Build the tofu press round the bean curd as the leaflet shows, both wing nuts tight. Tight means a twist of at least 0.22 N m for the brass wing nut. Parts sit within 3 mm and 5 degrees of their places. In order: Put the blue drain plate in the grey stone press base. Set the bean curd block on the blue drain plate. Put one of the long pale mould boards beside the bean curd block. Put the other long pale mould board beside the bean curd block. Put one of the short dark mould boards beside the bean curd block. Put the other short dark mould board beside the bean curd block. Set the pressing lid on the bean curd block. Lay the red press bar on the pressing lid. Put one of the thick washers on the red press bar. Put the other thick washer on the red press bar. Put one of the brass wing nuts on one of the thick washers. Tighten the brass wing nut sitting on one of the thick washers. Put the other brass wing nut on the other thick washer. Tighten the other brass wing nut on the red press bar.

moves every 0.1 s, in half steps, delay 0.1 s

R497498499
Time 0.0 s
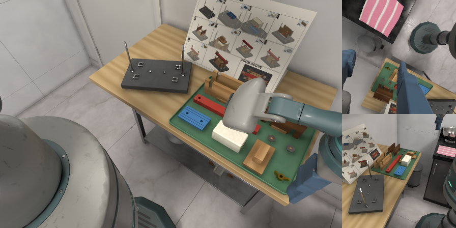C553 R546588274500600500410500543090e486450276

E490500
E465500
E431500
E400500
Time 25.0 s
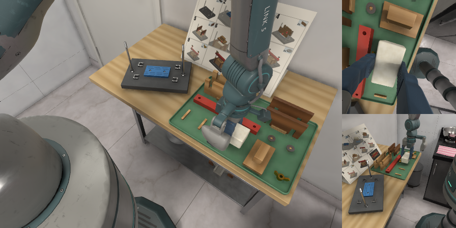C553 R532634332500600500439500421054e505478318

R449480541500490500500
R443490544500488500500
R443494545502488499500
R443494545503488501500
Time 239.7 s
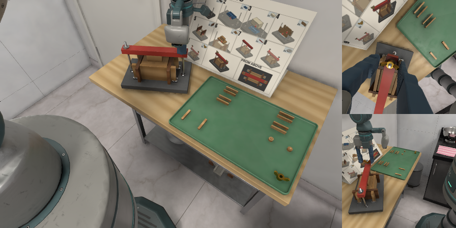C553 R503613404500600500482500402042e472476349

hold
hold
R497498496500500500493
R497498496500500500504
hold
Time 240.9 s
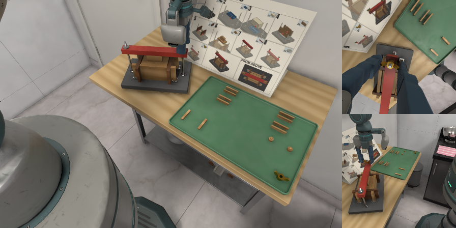C553 R502613405500600500465500406042e471476350

R490498502500550500500
R490498503500552500500
R490498503500552500500
R492498503500552500500
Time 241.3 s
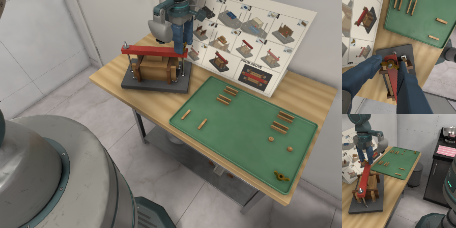C553 R501613406501600500433500426042e470476350

R493498504501552501500
R493498505501552501500
R494498505500552500500
R494498506500550500500
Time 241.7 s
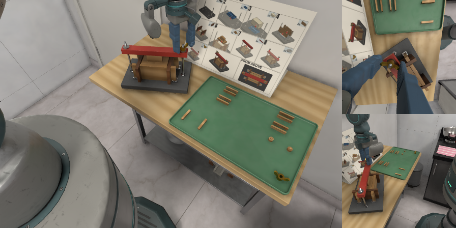C553 R499613408500600499410500457042e469477351

R496498505502538501500
R497498503502524501500
R498498501500518500500
R498498501500516500500
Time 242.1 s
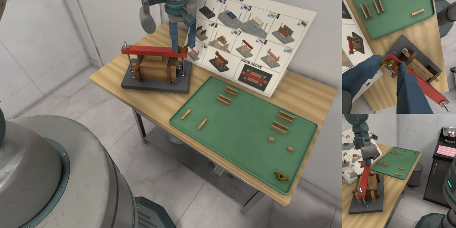C553 R499613409500600500402500478042e469477352

R498498502500516500500
R498498502500520500500
R499498504500532500500
R499498506500544500500
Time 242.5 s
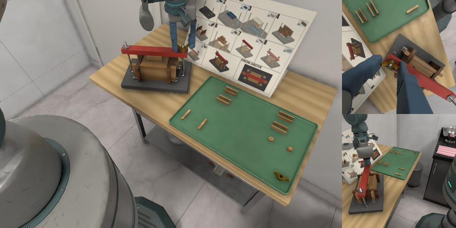C553 R499613410500600499400500495042e469478352

R500498508502550500500
R500496508502552500500
R501496508502552500500
R501496506500550500500
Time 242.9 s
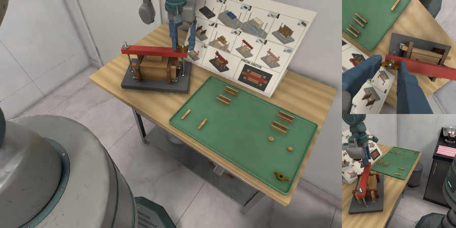C553 R499613412500600500406500533042e469479353

R502496506500550500500
R505496506500552500500
R506496506502552499500
R506496505502552499500
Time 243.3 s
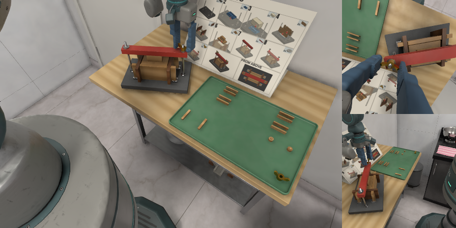C553 R501613413499600500425500566042e470480353

R507496505501550499500
R507496504500550500500
R508496503500552500500
R508496503501552498500
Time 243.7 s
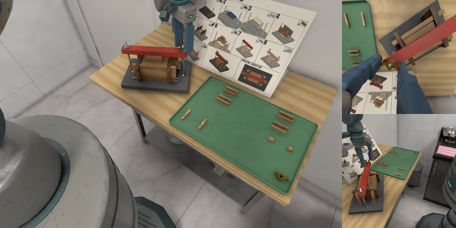C553 R502613415499600500456500590042e471481354

R508496502501550498500
R508496501501550498500
R508496500500552500500
R508496499500550500500
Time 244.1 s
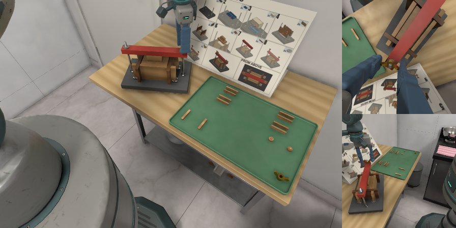C553 R504613415499600500493500600042e472482354

R506496498500542498500
R506496498500530498500
R502496498500516500500
hold
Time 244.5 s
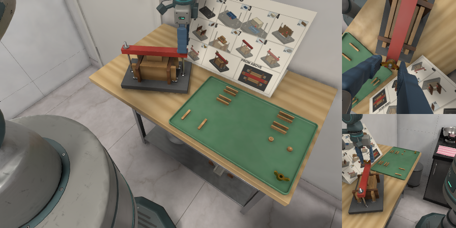C553 R506613415500600500517500599042e472482354

hold
R500496498500500500515
R500496498500500500508
hold
hold
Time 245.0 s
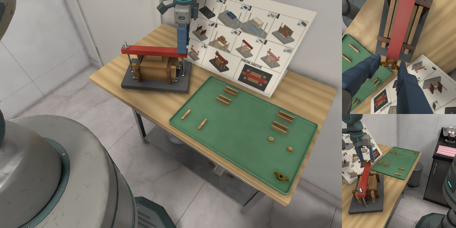C553 R506613415500600500517500599050e472482354

R498498498500496500500
R492498501500476500500
R488498504500452498500
R484498502500426498500
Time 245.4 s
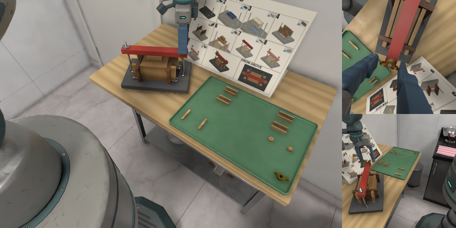C553 R505613416500600500499500600050e472482354

R478498496500406500500
R477496490500398500500
R480496486500396500500
R483496482500396500500
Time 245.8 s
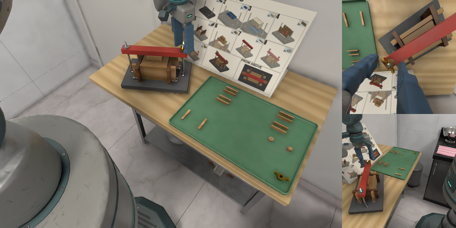C553 R500613414500600500432500573050e469480354

R486498479499398501500
R489498478498398501500
R494498478500396500500
R498498476500396500500
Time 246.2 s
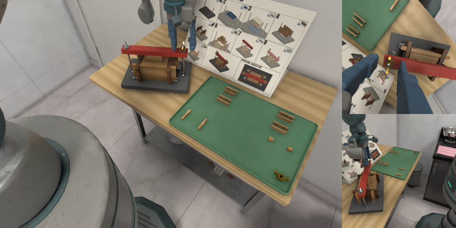C553 R498613410500600500400500505050e469478352

R503496476500396500500
R507498477500398500500
R512498479500398500500
R513498482498396499500
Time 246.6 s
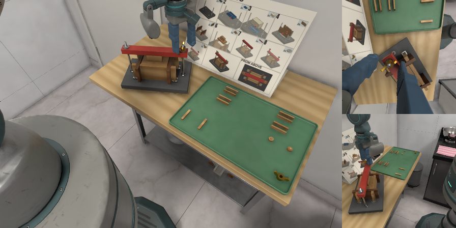C553 R500613406500600500425500434050e470476350

R515496486499400499500
R514496492500416500500
R513496498500438500500
R506498500500466500500
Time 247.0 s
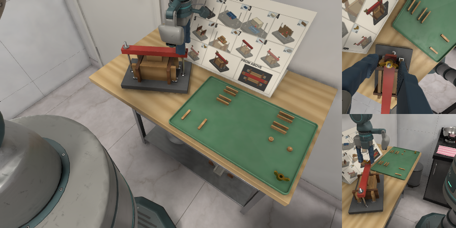C553 R503613404500600500479500402050e472476349

R502498500500488500487
hold
hold
hold
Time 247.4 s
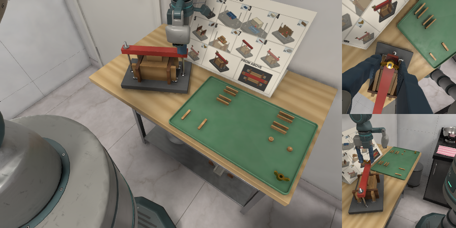C553 R503613404500600500484500401042e472476349

hold
R497498496500500500493
hold
hold
R495498497500512500504
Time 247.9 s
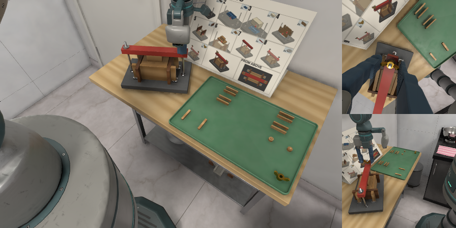C553 R503613404500600500484500401042e472476349

R493498497500526500500
R492498500500540500500
R490498501500548500500
R488498502500552500500
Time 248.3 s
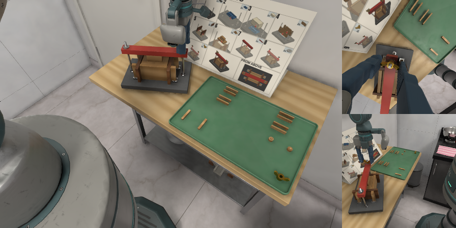C553 R502613405500600500463500407042e471476350

R490498502500552500500
R490498503500552500500
R491498504501552502500
R491498505501552501500
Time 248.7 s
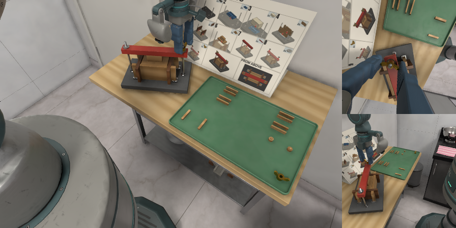C553 R500613406500600499430500429042e470476350

R492498506500552500500
R494498505500550500500
R494498506502550501500
R495498506502552501500
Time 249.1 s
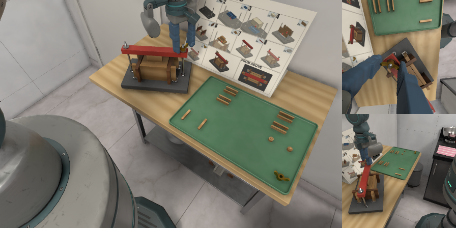C553 R499613408500600499408500460042e470477351

R495498507500550500500
R497498505500538500500
R498498502502524500500
R498498502502518500500
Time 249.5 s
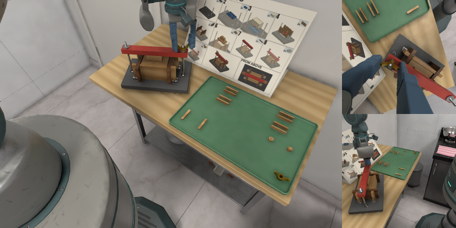C553 R499613409500600499400500491042e469478352

R498498500500516500500
R498498500500516500500
R498498500500518500500
R498498500500518500500
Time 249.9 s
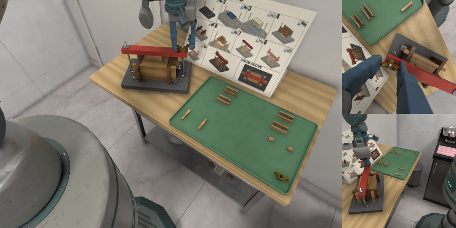C553 R499613410500600500400500504042e469478352

R498498500500516500500
R500498500500516498500
R500498500500518498500
R500498500500518500500
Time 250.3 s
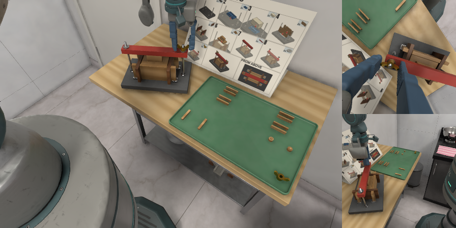C553 R499613411500600500401500517042e469478352

R498498500500518500500
R498498500500518500500
R500496500500516500500
R500496500500516500500
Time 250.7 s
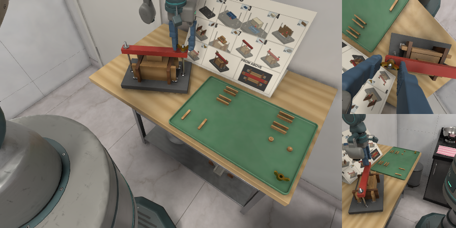C553 R499613411500600500405500530042e469479353

R500496500500518500500
R500496500500518500500
R501496502500520500500
R502496504502532499500
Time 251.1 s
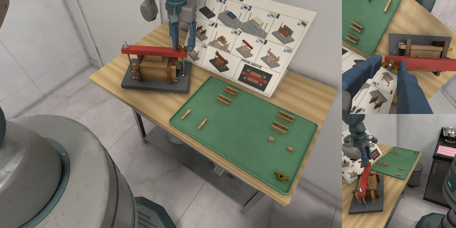C553 R500613412500600499409500542042e469479353

R503496505502542499500
R502496503500536500500
R501496502500524500500
R500496500502518499500
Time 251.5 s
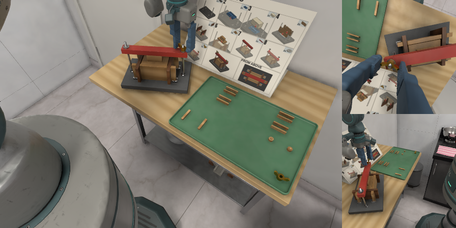C553 R500613413499600500423500564042e470480353

R500496500502518499500
R500496500500518500500
R500496500500520500500
R503496500500532500500
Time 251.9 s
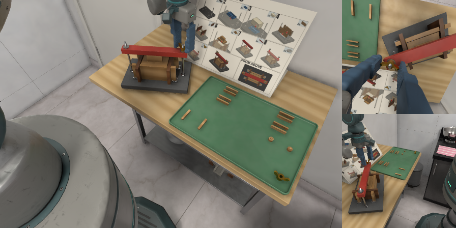C553 R501613414500600500432500573042e470480353

R504496501500544500500
R506496502498550499500
R506496502498550499500
R504496500500538500500
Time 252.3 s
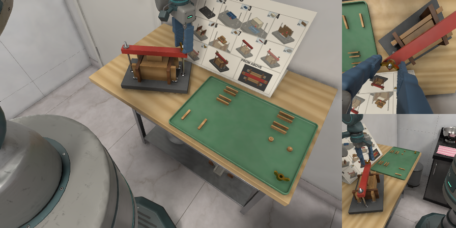C553 R502613415500600500459500591042e471481354

R503496499500524500500
R503496499501518498500
R502496499501518498500
R502496499500518500500
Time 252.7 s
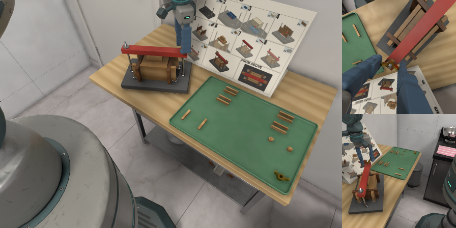C553 R503613415500600500477500597042e471482354

R502496498500520500500
R504496499500532500500
R506496497500542500500
R506496496500540500500
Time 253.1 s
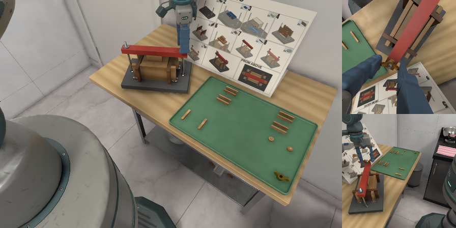C553 R504613415499600500498500600042e472482354

R504496496500532498500
R502496496500518498500
hold
hold
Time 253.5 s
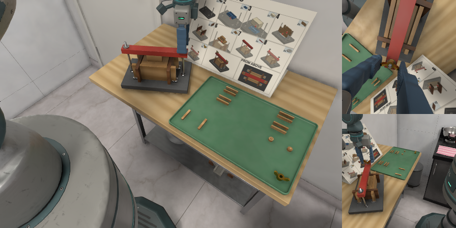C553 R505613415500600500517500599042e472482354

R497496496498500500514
R497496496498500500509
hold
hold
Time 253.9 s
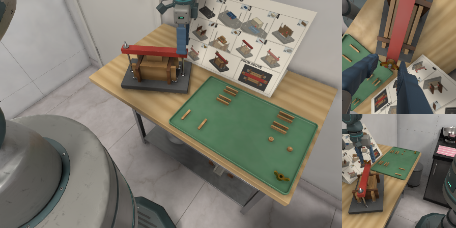C553 R505613415500600500517500598056e472482354

hold
hold
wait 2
R498478498
R500458498500498500500
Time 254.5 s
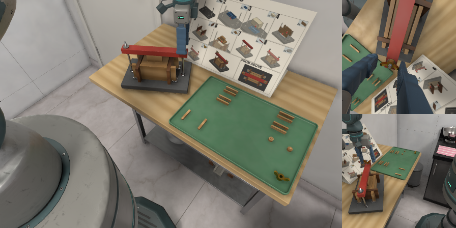C553 R505613415500600500517500598051e472482353

R511446480502492500500
R521452458500488500500
R533474436500484500500
R540498420500478500500
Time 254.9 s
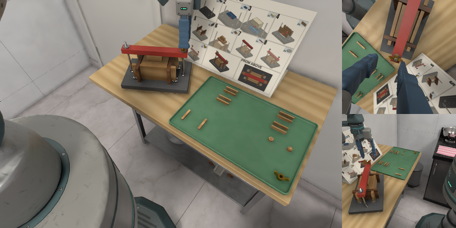C553 R508603409500600500511500599051e473474347

R544510413500476500500
R544510414500478500500
R544512414498478500500
R543514414498478500500
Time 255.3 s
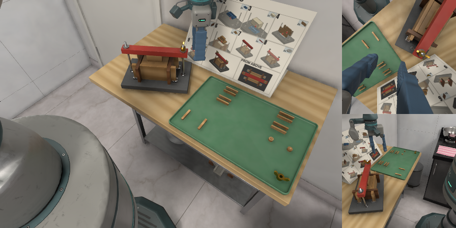C553 R518605391500600501494499600051e479470338

R543518415498476500500
R543520417500476500500
R541524418500478500500
R541528417498478498500
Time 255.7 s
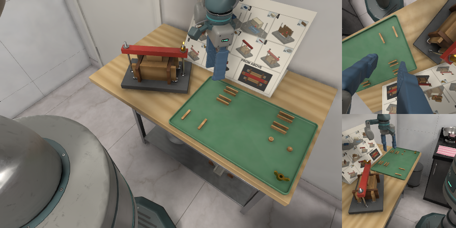C553 R528610373499600501476499597051e487470331

R540528417499478498500
R540524418498478499500
R542522419498478499500
R543524420498478499500
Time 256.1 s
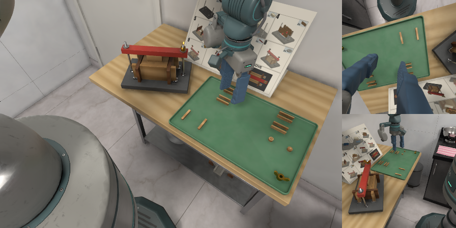C553 R537616356499600500460499592051e496472323

R541524420498478499500
R542524418501478498500
R542524418501476498500
R543526416498476499500
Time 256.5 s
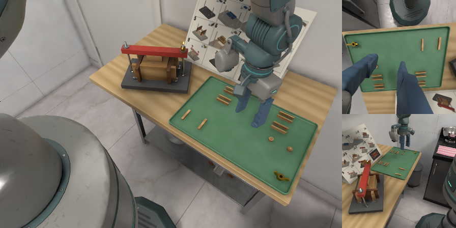C553 R547622338499600501445499584051e505476314

R544526419498478499500
R542526419498478499500
R541526419498478499500
R540526420499478499500
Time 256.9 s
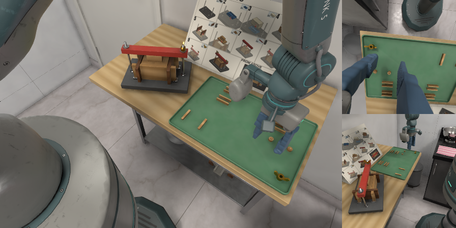C553 R557628321499600500431499573051e513482304

R536538429499480499500
R529552443499484499500
R516554467
R503546487499498498500
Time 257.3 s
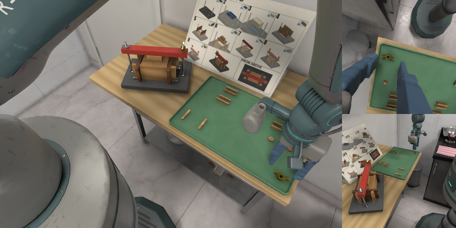C553 R564638307499600500422499563051e520491297

R496524498
hold
R497496500502500499500
hold
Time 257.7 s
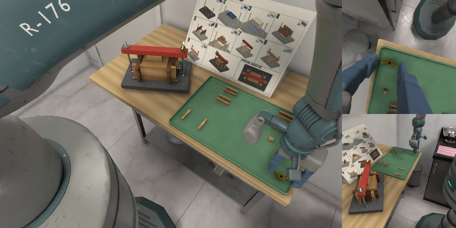C553 R564643306500600500422500563051e521493297

hold
hold
R500500500
R501502502
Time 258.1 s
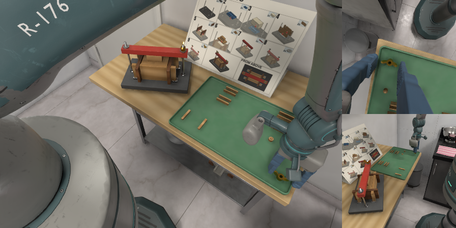C553 R565643306500600500422500563051e522494297

R503504500500498500500
R504504502
R503506500
R500506500
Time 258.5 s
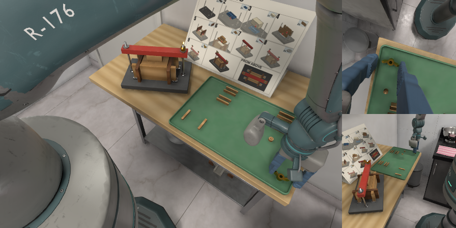C553 R566645307500600500421500562051e522496297

R497506500
R497508500
R497508500
R499508498
